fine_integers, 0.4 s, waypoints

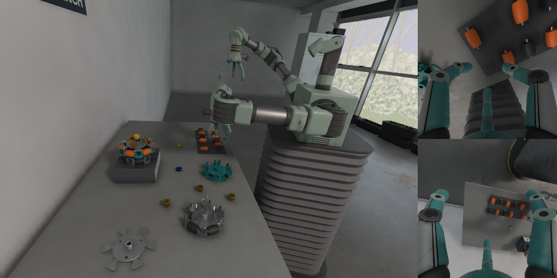R 450 -373 365, 0 0 -100, 0 100 0, 142, tips 0 -82 147, 71 41 147, -71 41 147. L 463 -13 92, 0 -2 -100, 35 -94 2, 62, tips 0 39 147, 34 -19 147, -33 -19 147. Base. Camera 343 962 513, 15 -90 -41, -98 -20 7
45014,-37251,36453,3,31397,-51,14210,0,-8183,14668,7069,4081,14674,-7071,4080,14674,46295,-1337,9162,30686,5538,-24,6176,0,3916,14674,3372,-1944,14699,-3335,-1936,14652,0,0,0

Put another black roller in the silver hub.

45004,-37259,36457,1,31396,-65,14210,0,-8180,14669,7067,4080,14675,-7068,4078,14675,47699,-11369,5913,31065,4867,-19,6230,0,3900,14673,3379,-1957,14694,-3320,-1901,14705,9,-4,-5
